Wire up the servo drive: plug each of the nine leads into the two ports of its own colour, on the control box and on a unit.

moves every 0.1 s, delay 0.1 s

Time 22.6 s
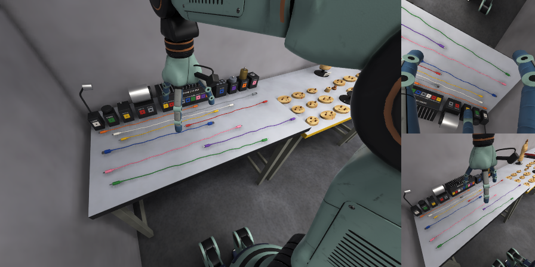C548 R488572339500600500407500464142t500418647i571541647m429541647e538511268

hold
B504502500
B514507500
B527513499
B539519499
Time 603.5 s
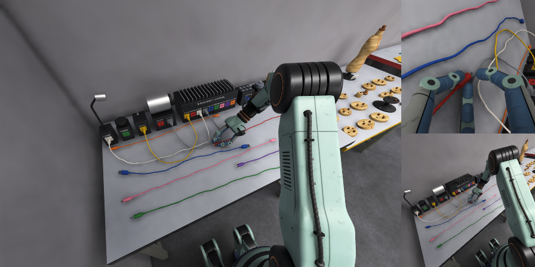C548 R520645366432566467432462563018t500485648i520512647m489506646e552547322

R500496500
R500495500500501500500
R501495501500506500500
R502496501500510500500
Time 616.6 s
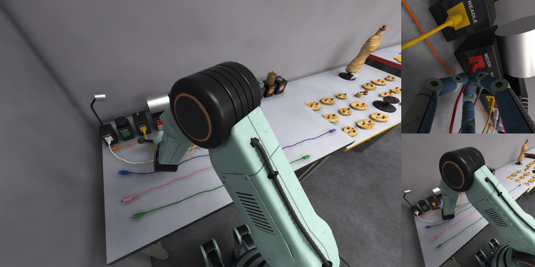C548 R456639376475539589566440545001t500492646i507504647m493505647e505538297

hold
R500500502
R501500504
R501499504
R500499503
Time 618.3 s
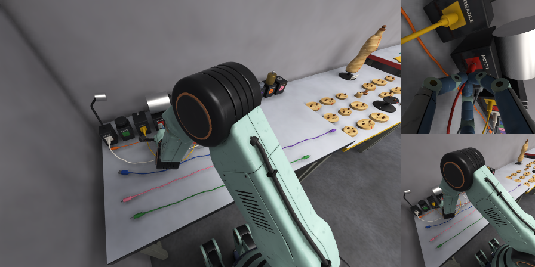C548 R456638379473537589565440545002t500490646i507503646m492502646e506538298

R500502503503496502500t500511495i499502501m511497496
R499503503503497502500
R498503503502497501500
R497502503502497501500
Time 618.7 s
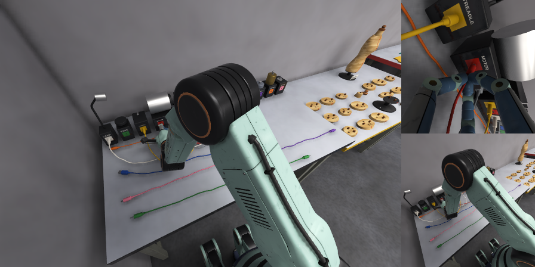C548 R455639379467533588564439547001t500491646i507504647m493504647e506540300

R497501504503497501500
R497501504503497501500t500501501i501499500m500501500
R497500505502497501500t500502502
R498499505502497501500t500503502i503498500m500500499
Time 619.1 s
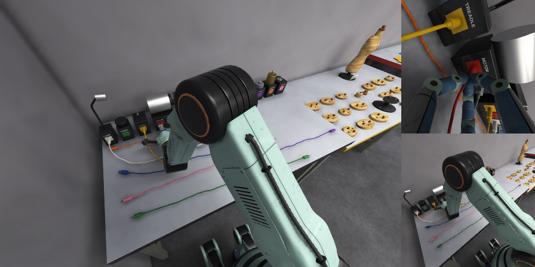C548 R455639379463529588563438547002t500491647i506504646m492505647e506541302

R499500505t500505501i504499501m502498498
Rt500506498m504495497
Rt500507495i500500501m506494497
hold
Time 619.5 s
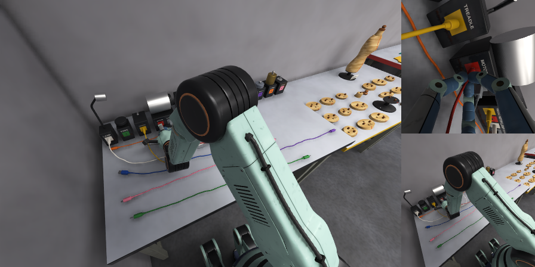C548 R454639380461528588563438548003t500491649i509503647m491506647e506542302

hold
Rt500501498i498501499m502497499
Rt500502497i497502498m503496499
R500500502t500503496i495502498m504494499
R500500502t500506496i495503498m506493498
R500500503500499500500t500508496m507493497
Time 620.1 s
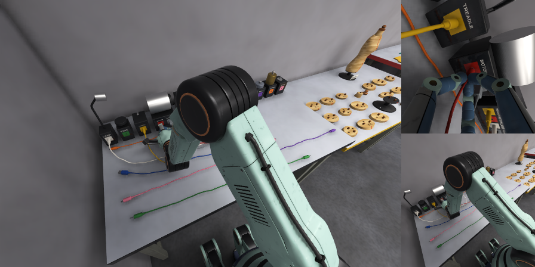C548 R455638380461528588563438548003t500489647i506505646m492504647e506542302

R501501503t500511496i497500500m508493496
R500501504
R499502504
R498502504t500504499i503496500m502500497
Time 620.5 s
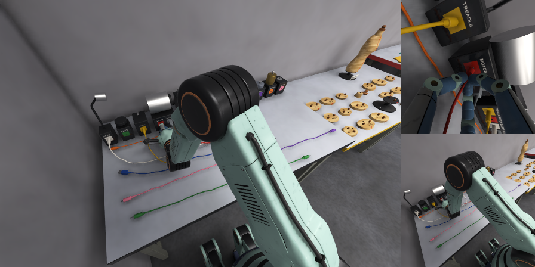C548 R455638380460528587562438548002t500490647i505506646m492504648e507542303

R497502505t500505498i505494500m503499496
Rt500507498i506493500
R497501505t500509497i507492501m506497496
R498500505t500510496i503495500m508495496
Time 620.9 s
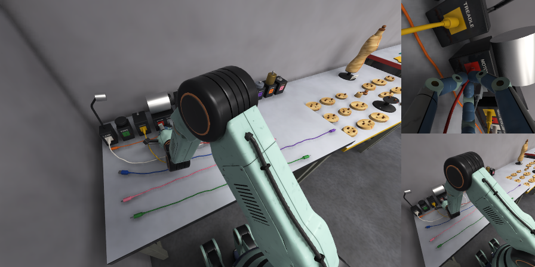C548 R455639381460528587562438548004t500491647i511501647m491506646e507542303

R498499506i498500500m509492497
hold
hold
R498500507t500500499i495504499m502495500
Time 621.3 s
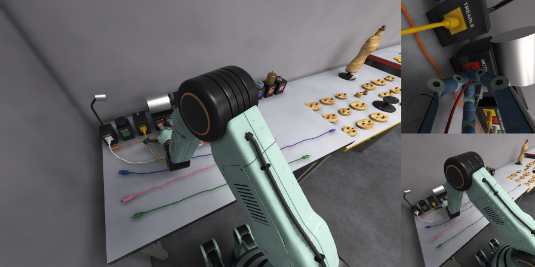C548 R455639381460528587562438549004t500492647i511500648m492507647e507542303

Rt500500498m503493499
Rm504491498
Rt500504497i495503498m506491497
Rt500508497i494502498m507493497
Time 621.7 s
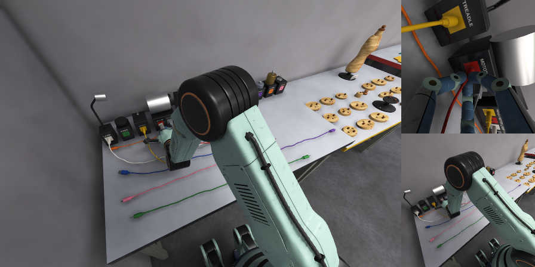C548 R455639381460528587562438548004t500488647i508504647m491503647e507542303

Rt500512496i493501497m508494496
R496500505501500500500
R496499505
R497499506501500501500t500504499i503496501m502500499
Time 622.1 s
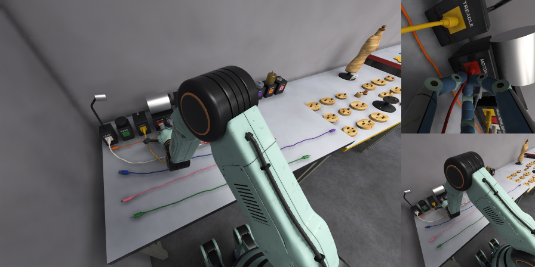C548 R455639381460528587562438548003t500490648i505507646m491504648e507542303

R498500507502500501500t500505498i505493501m504500498
R498501507502500501500t500508497i506491501m505500497
R498502507t500510495i504491499m507499496
R497501506t500511495i500495499m508498496
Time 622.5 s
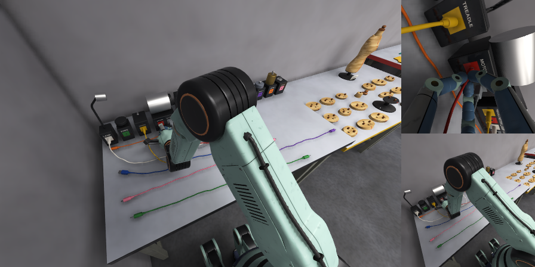C548 R455639381460526588563438547005t500491647i511501648m491506647e506543304

R496500506502500501500t500511494i496501498m509495496
R496499506
R496498506
R496497506502500501500t500499501i496503500m501495500
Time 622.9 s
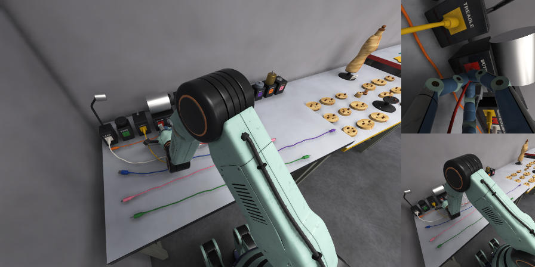C548 R454639381460525588563438547004t500493646i511501647m492508646e506544304

R497497507t500498502m502491500
Rt500497502m503488500
R499499506501500501500t500500501i496502498m506487498
R499499506502500501500t500504498i495502498m508489496
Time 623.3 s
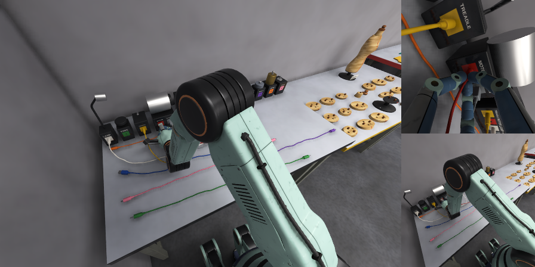C548 R454638382460524588563438546005t500488649i508504647m491503648e506544304

R499501506t500510495i499501499m510492494
R498502506
R498503506501500501500
R497503506502500501500
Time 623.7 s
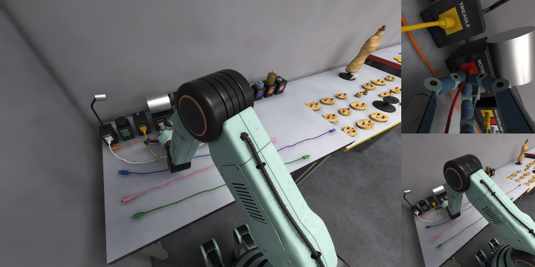C548 R455638382459522589564437545004t500487648i506505646m492502648e506544305

hold
R496501505
R495500505501501501500t500508497i500497501m501502498
R495499505502500501500t500512495i501496501m499504498
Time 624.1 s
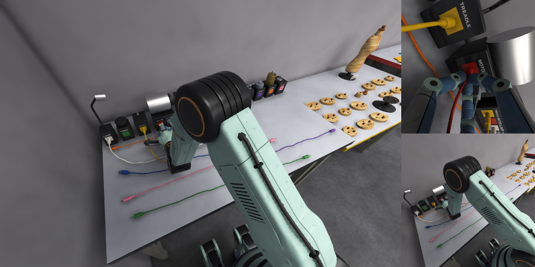C548 R454639382460521589564437544004t500488648i507506646m492503648e505545305

R496499505t500515494i501495501m499505498
R499500505501500500500t500515493i500494499m502502497
R500501505i497494497m505497498
Rt500509494i494495495m508491498
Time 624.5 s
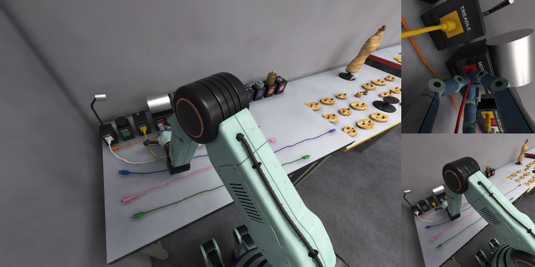C548 R454638382459519589564437543004t500495646i510503649m490510646e504546305

Rt500496501i496501498m503491501
Rt500494502i494502497m504487500
Rt500493502i491503496m503485499
Rt500497501i490504495m505485497
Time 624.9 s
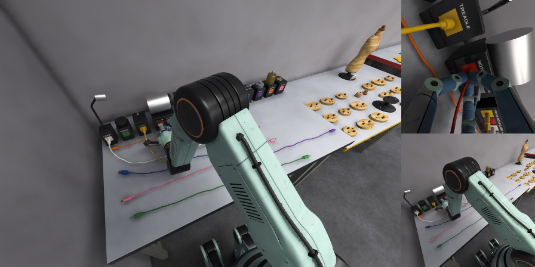C548 R454638382459519589565437543004t500488648i508504647m492504648e504546306

Rt500503499m506487496
Rt500511496i500499500m507491494
hold
R497502504
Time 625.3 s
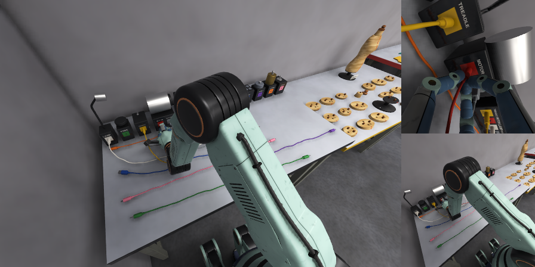C548 R454638382460519589565437543004t500486649i503507644m492501648e504546305

R498501502t500511496i503497502m502505498
R499501500t500515494m501507498
R501501499t500518492m501508498
R501500499t500517491i501495499m503502496
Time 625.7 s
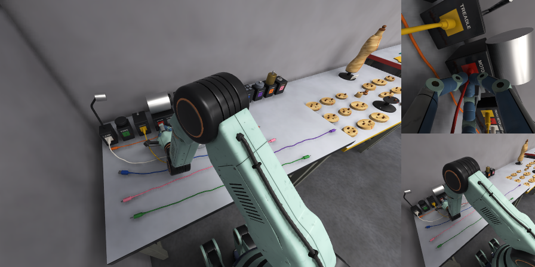C548 R454639381459519589565437543004t500492647i507507647m491509647e504546305

Ri501492499m505495497
Rt500511493i500488497m506487497
hold
Rt500495501i497500499m502490500
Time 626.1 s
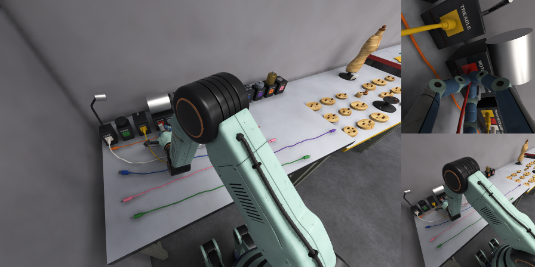C548 R455638381459519589565437543003t500495646i510503647m492511647e505546305

Rt500493501m503486498
Rt500493501m505482496
Rt500498500i497501499m507482494
Rt500506498i499500500m508486493
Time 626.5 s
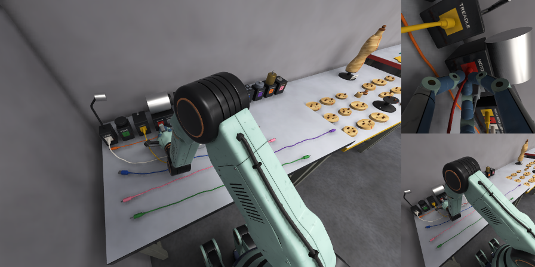C548 R455638381459519589565437543006t500484648i507504647m492501648e504546305

Rt500514496m507491493
Ri502501500m498502500
Rt500488499i509505500m491505500
Rt500489497m489502499
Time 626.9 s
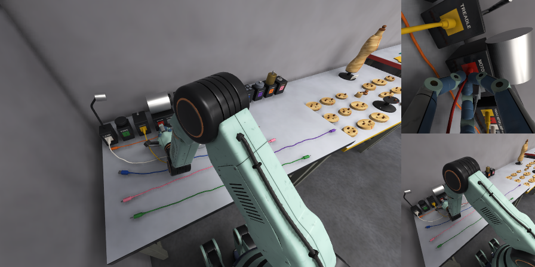C548 R455639381459519589565437543005t500488648i508505647m491504648e505546305

Rt500489497i509505500m487499499
Rt500497499i507504500m496501500
Rt500503501m503502500
Rt500505501m506503500
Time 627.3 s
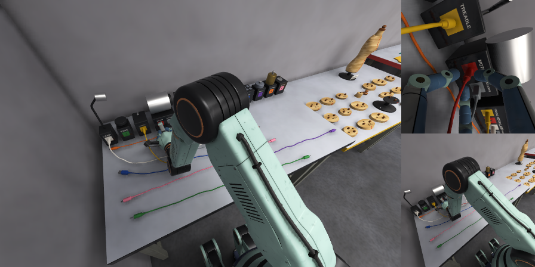C548 R455639381459519589565437543027t500476646i518510647m481504647e504546305

Rt500505500
Rt500503500m503502500
Rt500502500
hold
hold
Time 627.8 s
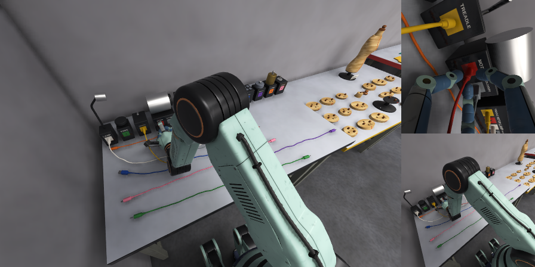C548 R455638381459519589565437543021t500483647i519511647m487508647e504546305

hold
R500500499499500500500
R501501498498500499500
R501501498498500499500
R501501498498500499500
R501501498498500499500
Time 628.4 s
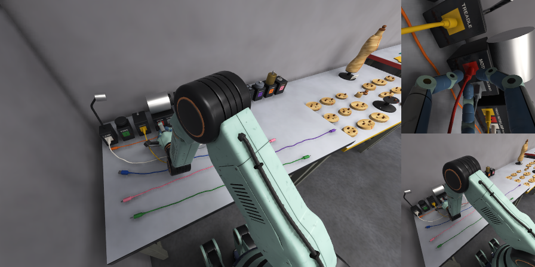C548 R455639380460521589564437544021t500483647i519511647m487508647e505545304

R500500498498500499500
R500500499
hold
hold
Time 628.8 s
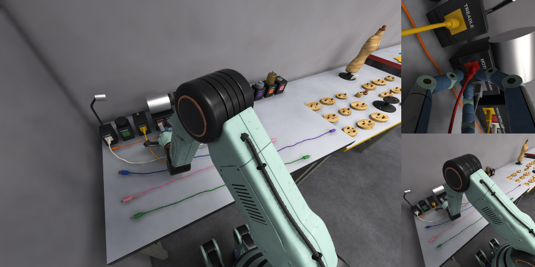C548 R455639379460524588563437546021t500483647i519511647m487508647e505544304

hold
Rt500509500i491495501m506496500
hold
Ri490494500
Ri493495499
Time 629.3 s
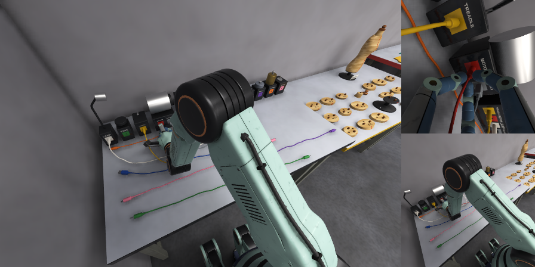C548 R455639379460524588563437546008t500490647i513508648m491505648e505544304

Rt500504499m504498498
Rt500505499m505497497
Rt500506498m507496496
Rt500506497i497499498m508494494
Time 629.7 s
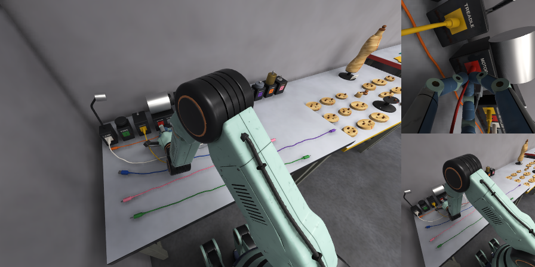C548 R455639379460524588563437546003t500492647i508505647m492506648e505544304

Ri496498497m509492493
Rt500506496i495498497m509490492
R500500500
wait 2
R499500501
R498499503
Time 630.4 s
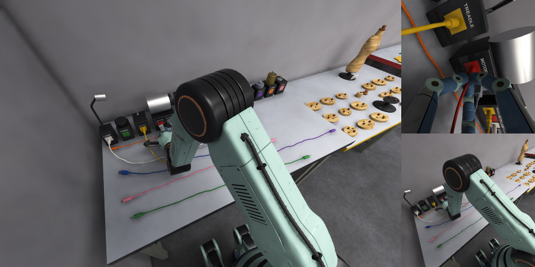C548 R455639380460524588563437546002t500492646i507505647m492506647e505544304

R498499504
R499500506t500500501i500499500m502498500
R498500507i500499501m503496500
R497500508m504494500
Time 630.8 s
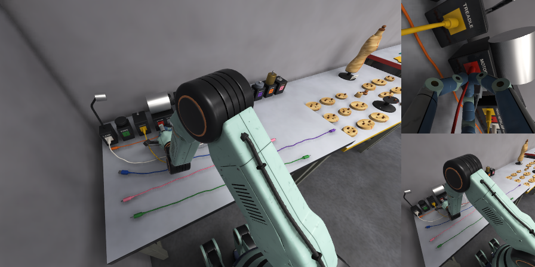C548 R455639380460524588563437546002t500491647i507504646m491505647e505544304

R497500508t500503500i500500503m506494499
R497499507t500506498i501502504m508494497
R498500507t500509496i503505504m510496494
hold
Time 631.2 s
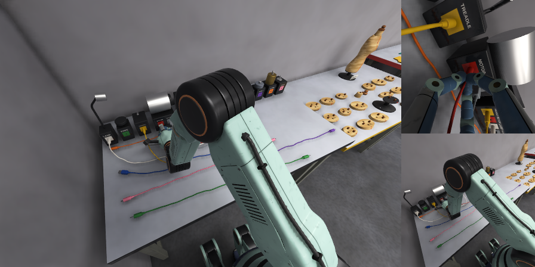C548 R455638381460524588563437546001t500489649i504501646m490503649e506543304

R498503508
R498504508
R497504508t500503498i503503502m503500498
R496504508t500504496i505505502m505500496
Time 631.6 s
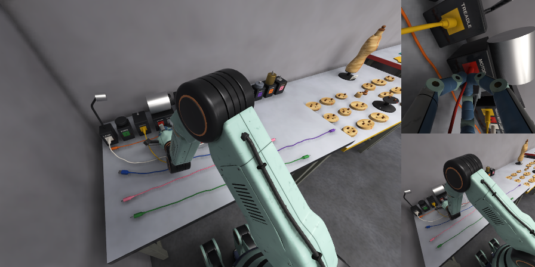C548 R455638381460524588563437546001t500490648i505502645m491504648e506544305

Rt500506495i507507504m507500495
R495502507t500508494i509508505m510499494
R496500507t500509495i507507506m512497494
R497499507t500509496i505505505m514495494
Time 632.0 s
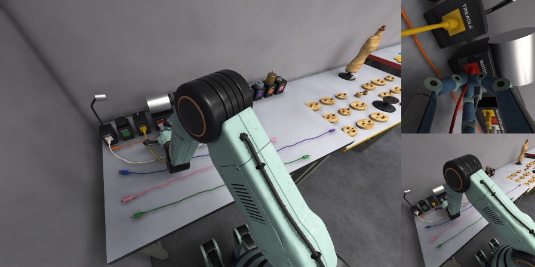C548 R454639381460524588563437545002t500492645i505504644m491507646e505544305

hold
R498500508
R499500509
R500500509
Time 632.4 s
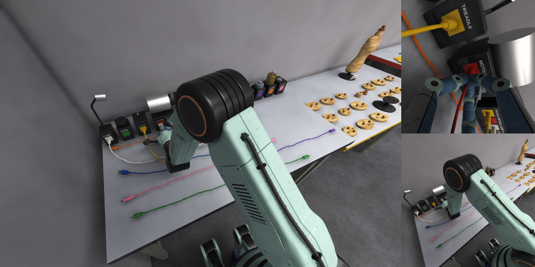C548 R454638381460524588563437546001t500492646i505504644m492507647e505544304

R499501509t500500501i502500504m502496499
R498502508t500500502i500499503m503494499
R497503508t500501502i500499503m505492498
R496504507t500505500i501502504m508493497
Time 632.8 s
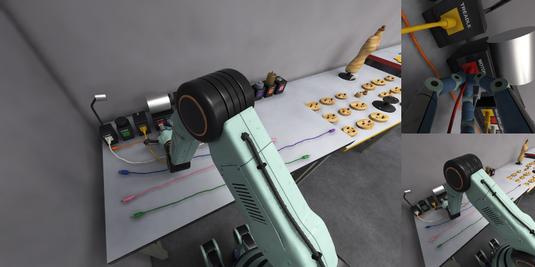C548 R455638382460524588563437546002t500489649i504501644m490504648e506544305

R495503507t500509497i503505505m511495495
Rt500512493i506509506m514496493
R495501509
hold
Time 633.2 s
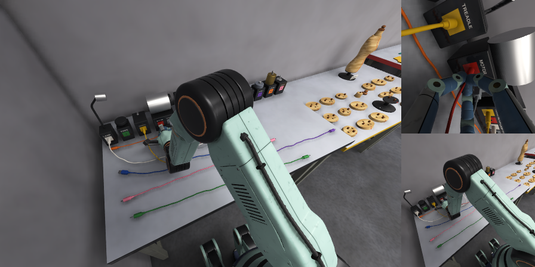C548 R454639381460524588563437546000t500490649i503501645m490504649e505544305

R497501510t500502498i505503503m504499497
Rt500503497i510506504m507499495
Rt500505496i514508506m508499495
Rt500508495i518512509m512498493
